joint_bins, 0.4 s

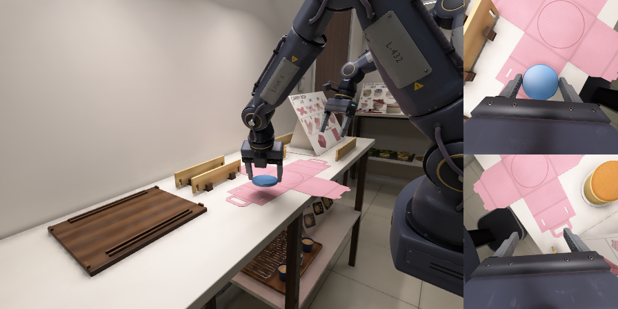R joints -2 18 -5 105 0 48 110, 461 -194 981, 14 31 -94, 91 -41 0, 94. L joints 0 31 -7 105 13 33 100, 494 176 901, 20 -37 -91, -88 -47 0, 77. Torso joints 505. Base. Camera 58 739 1179, 69 -67 -28, -71 -71 -4

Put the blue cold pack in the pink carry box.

128 128 128 128 128 128 128 218 86 153 127 112 128 121 160 164 128 128 128 128
